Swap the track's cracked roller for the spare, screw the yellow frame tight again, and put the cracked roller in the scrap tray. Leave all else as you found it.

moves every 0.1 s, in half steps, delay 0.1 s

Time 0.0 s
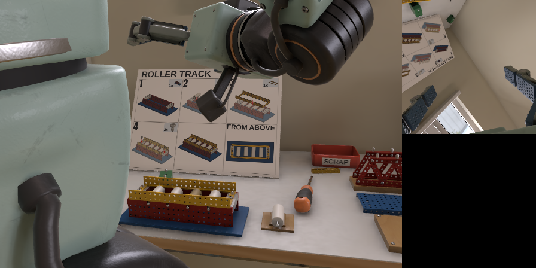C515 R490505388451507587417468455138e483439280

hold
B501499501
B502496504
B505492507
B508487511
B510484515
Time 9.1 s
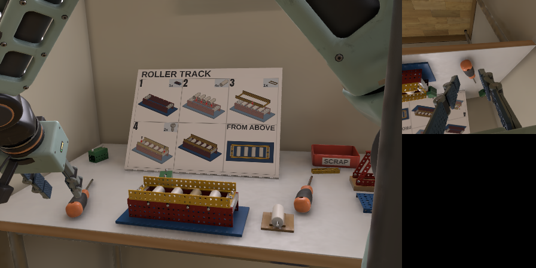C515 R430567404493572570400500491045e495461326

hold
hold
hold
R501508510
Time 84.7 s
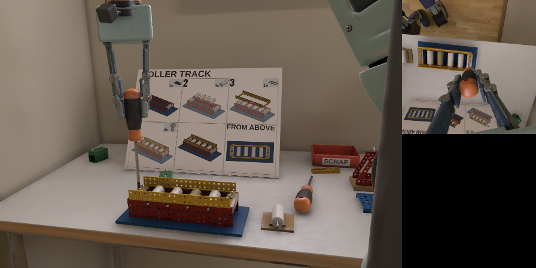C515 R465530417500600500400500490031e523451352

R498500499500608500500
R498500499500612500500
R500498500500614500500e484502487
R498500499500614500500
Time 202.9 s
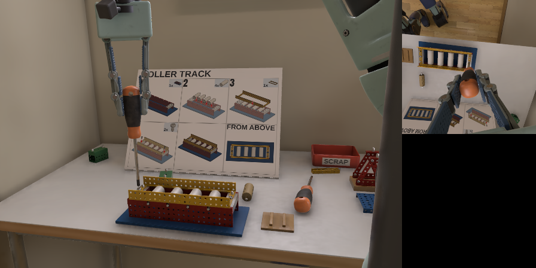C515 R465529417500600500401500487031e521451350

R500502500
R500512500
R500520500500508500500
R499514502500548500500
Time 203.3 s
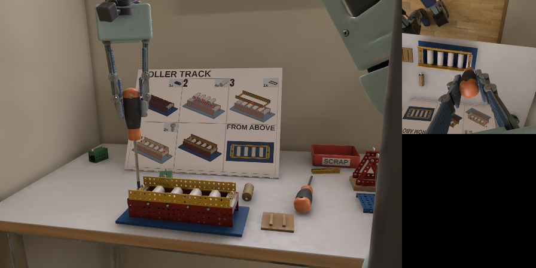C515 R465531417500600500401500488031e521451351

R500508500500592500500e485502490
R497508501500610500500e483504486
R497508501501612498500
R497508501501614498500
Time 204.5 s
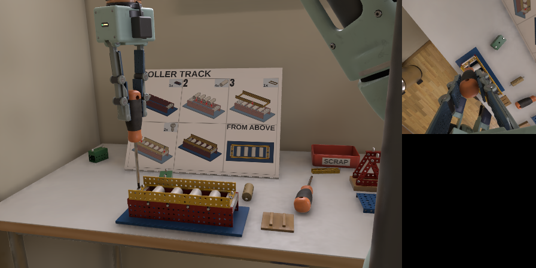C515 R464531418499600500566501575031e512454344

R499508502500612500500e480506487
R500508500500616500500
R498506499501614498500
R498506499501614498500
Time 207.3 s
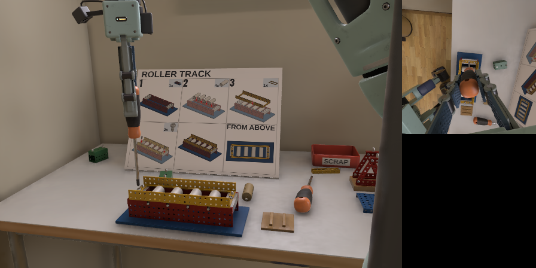C515 R464529418500600499478501598031e515452347

R499500497500386500500
R502500501502388501500
R502500501501388503500
R501500498500388500500e510498508
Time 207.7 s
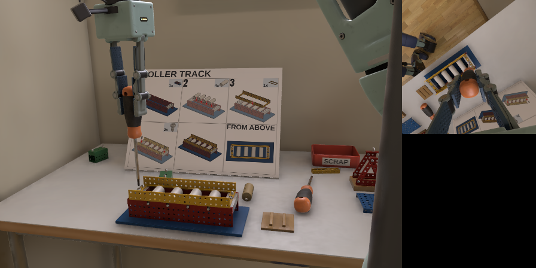C515 R464529417500600500407500537031e519451349

R502498501500396500500
R500498500500434500500
R502498501500478500500
hold
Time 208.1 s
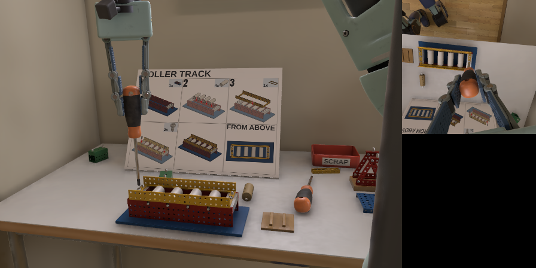C515 R465529417500600500401500487031e520451350

R500500500500500500500
R500502500
R501512498
R501520498500508500500
R498514499500548500500
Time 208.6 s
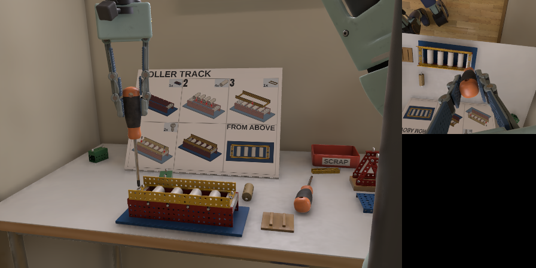C515 R465531417500600500401500488031e520451350

R498508499500590500500
R497508501498610499500e482504488
R497508501500614500500e480506487
R497508501500616500500e483504489
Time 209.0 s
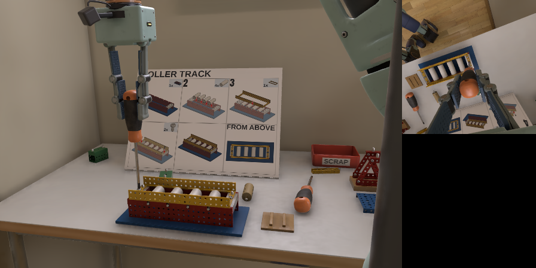C515 R465531417500600500409500542031e518451349

R497508501500616500500
R497508501500614500500
R497508501500614500500
R497508501500612500500
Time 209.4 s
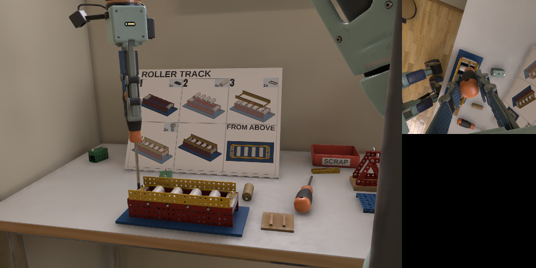C515 R464531417500600500475500597031e515452347

R497508501500616500500e480508487
R497508501500614500500e478508486
R499508502500614500500e480506487
R499508502500612500500
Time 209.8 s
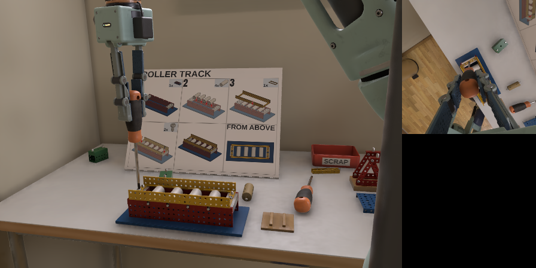C515 R464531417500600500557500582031e512454344

R500508500500614500500
R498506499501614498500
R498506499500612500500e475512484
R500506500500612500500
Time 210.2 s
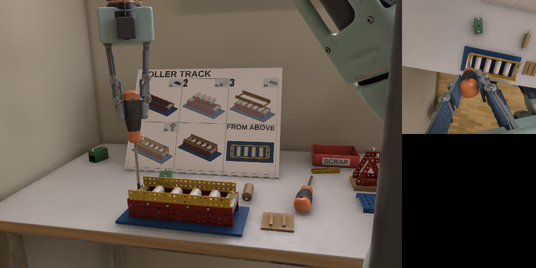C515 R465531418500600500600500500031e507456341

R498506499500616500500
R498506499501616498500
R498506499500614500500
R500506500500614500500e470518484
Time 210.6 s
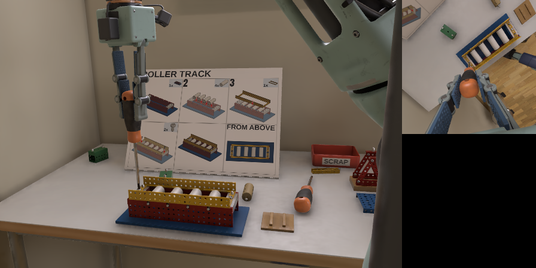C515 R465531418500600500572500431031e503457338

R498504499500604500500
R498494499501566498500
R498484499501516498500
R500486500500456500500
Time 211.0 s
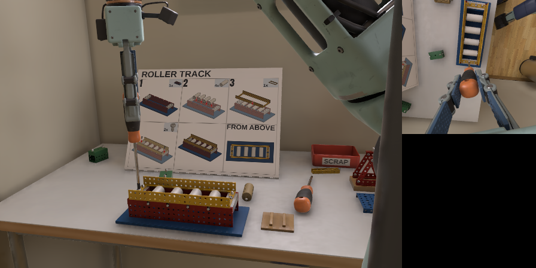C515 R465531417500600500510500400031e498461336

R499494502499410502500
R499498502499390502500e523484513
R500500500500390500500
R498500499500390500500
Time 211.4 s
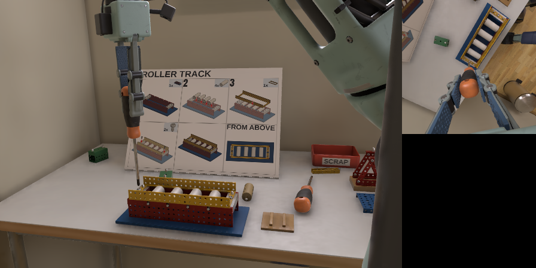C515 R465529418500600500562500421031e502458338

R500500500500388500500
R500500500499388502500
R498500499499388502500e519492511
R500498500500388500500
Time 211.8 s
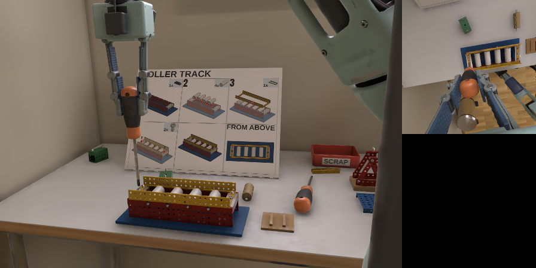C515 R464529418500600500600501506031e509455342

R500498500500388500500
R500500500499386502500
R500502500499388502500e516494509
R499500497500390500500
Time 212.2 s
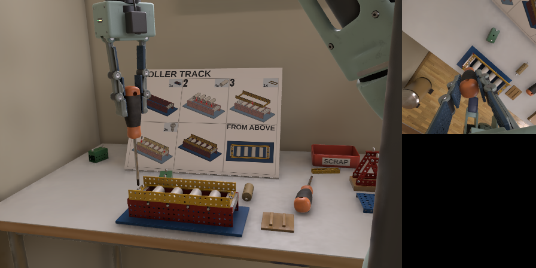C515 R464529418499600499560501580031e512453344

R499498497500388500500
R500498500500386500500
R502500501500388500500
R501500498501388503500e513496505
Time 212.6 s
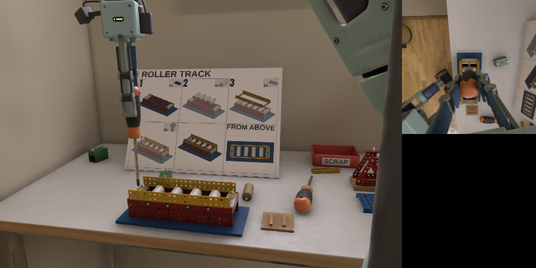C515 R464529417500600499478501598031e516452347

R501500498501388503500
R503500499500388500500
R500500500500386500500
R500500500500386500500
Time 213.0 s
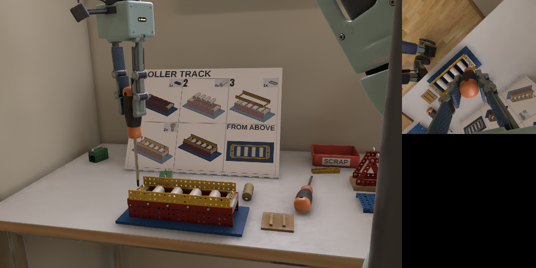C515 R465529417500600500417500556031e518452348

R500498500500396500500
R500498500499436502500
hold
hold
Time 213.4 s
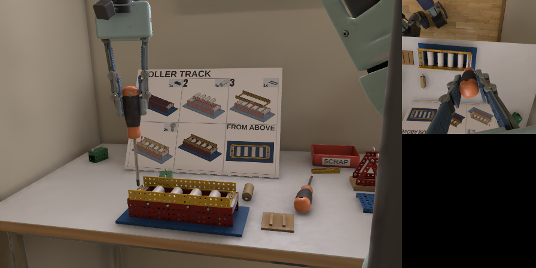C515 R464529417500600499401500487031e521451351

R500500500500500500500
hold
R500502500
R500512500501500498500
R500520500501506498500e492502493
R500514500500548500500e489502491
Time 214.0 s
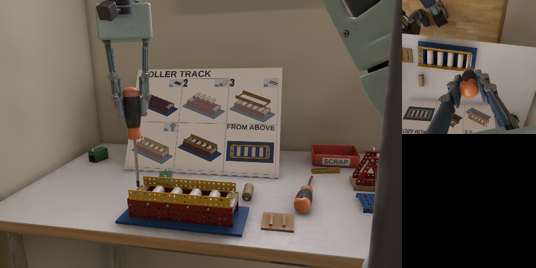C515 R465530417500600500401500487031e521451351

R500508500500592500500e487502491
R498508499500610500500
R498508499501614498500
R497508501500616500500
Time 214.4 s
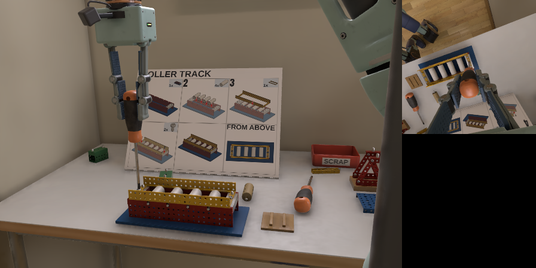C515 R465531417500600500409500542031e518452348

R499508502500616500500
R499508502500612500500e481506489
R497508501500614500500e477506487
R497508501501614498500
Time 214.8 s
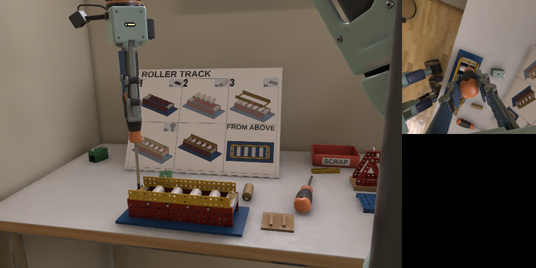C515 R464531417499600500484500599031e514453346

R499508502500614500500
R499508502500616500500
R499508502500614500500
R499508502500614500500e478508486
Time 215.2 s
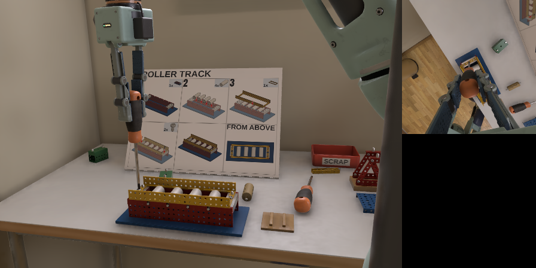C515 R464531417500600500557500582031e512453344

R500508500500614500500e475510484
R498506499501612498500e476510485
R498506499501614498500
R500506500500616500500
